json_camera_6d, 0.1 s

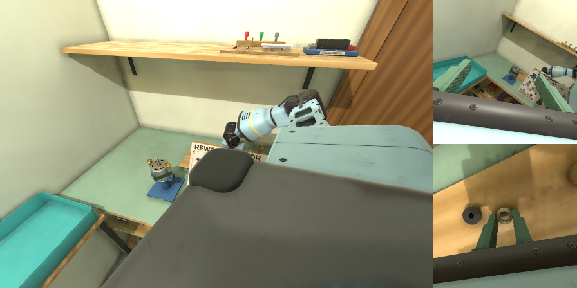R 102 58 878, 15 54 83, 90 28 -35, 25. L -373 301 -115, -17 -56 81, 96 -28 1, 110. Base. Head -61 39. Camera 633, 0 -78 -63
{"right": {"position": [0.102, 0.058, 0.878], "rotation": [0.418, -0.794, 0.442, 0.895, 0.278, -0.347], "gripper": 0.025}, "left": {"position": [-0.373, 0.301, -0.115], "rotation": [-0.220, -0.778, -0.588, 0.961, -0.276, 0.005], "gripper": 0.110}, "base": [0.000, 0.000, 0.000], "head": [-1.063, 0.676]}

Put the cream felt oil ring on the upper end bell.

{"right": {"position": [0.101, 0.024, 0.849], "rotation": [0.403, -0.798, 0.448, 0.903, 0.269, -0.335], "gripper": 0.016}, "left": {"position": [-0.373, 0.301, -0.116], "rotation": [-0.220, -0.778, -0.588, 0.961, -0.276, 0.005], "gripper": 0.110}, "base": [0.000, 0.000, 0.000], "head": [-1.062, 0.676]}
